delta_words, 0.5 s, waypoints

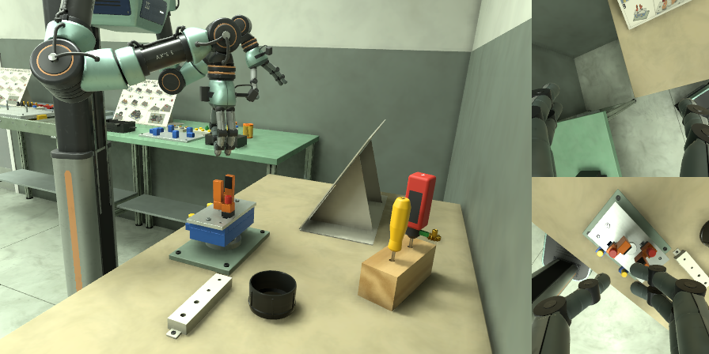R -94 181 846, 0 100 -1, 40 0 -92, 21, tips 0 -20 146, 12 19 146, -12 19 146. L 17 78 1430, 47 88 0, -63 33 -71, 126, tips 0 75 145, 12 -74 147, -12 -74 147. Base. Camera 418, 1 28 96, 100 -5 0

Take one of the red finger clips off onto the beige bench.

R right 6 down 16 away 14 cw 47 close 1t500500500i500500500m500500500 L right 0 B500500500
